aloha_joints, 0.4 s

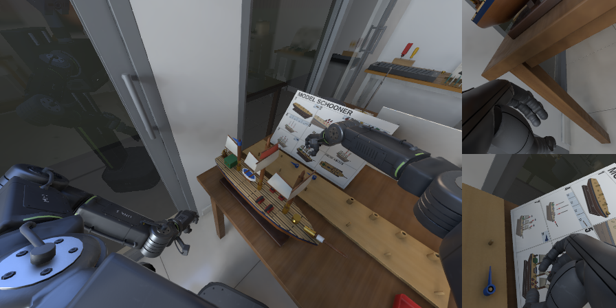R joints 88 19 -103 49 91 -42 11, 720 -115 852, 0 0 -100, 93 38 0, 15, tips 14 20 91, 15 58 92, 5 36 62, -8 34 56, -18 32 50. L joints 55 75 -122 134 -21 -61 108, 305 262 682, 9 0 -100, -100 0 -9, 21, tips 13 -23 105, 19 -57 105, 5 -56 105, -8 -34 55, -18 -32 50. Torso joints 642. Base. Camera 130 30 1316, 67 26 -69, 35 -94 0
[0.968, 1.310, -2.137, 2.344, -0.360, -1.067, 1.893, 0.26, 0.013, -0.023, 0.105, 0.019, -0.057, 0.105, 0.005, -0.056, 0.105, -0.008, -0.034, 0.055, -0.018, -0.032, 0.050, 1.536, 0.324, -1.799, 0.855, 1.582, -0.729, 0.201, 0.18, 0.014, 0.020, 0.091, 0.015, 0.058, 0.092, 0.005, 0.036, 0.062, -0.008, 0.034, 0.056, -0.018, 0.032, 0.050, 0.642, 0.000, 0.000, 0.000]

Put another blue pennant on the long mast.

[0.968, 1.310, -2.137, 2.343, -0.360, -1.066, 1.893, 0.26, 0.012, -0.023, 0.104, 0.019, -0.057, 0.105, 0.005, -0.056, 0.105, -0.008, -0.034, 0.056, -0.017, -0.032, 0.050, 1.449, 0.241, -1.738, 0.642, 1.643, -0.711, 0.025, 0.22, 0.013, 0.018, 0.091, 0.014, 0.060, 0.092, 0.005, 0.037, 0.062, -0.008, 0.034, 0.055, -0.017, 0.032, 0.050, 0.642, 0.000, 0.000, 0.000]
